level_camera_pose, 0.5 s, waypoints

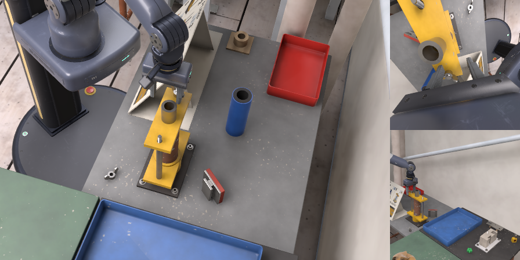R -5 1077 818, -1 100 1, -96 -1 28, 57. Base. Camera 2080, 5 83 55, 100 -6 0
R499769455499600501404499528057 B500500500

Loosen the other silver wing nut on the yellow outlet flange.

R501769466500600500404500528058
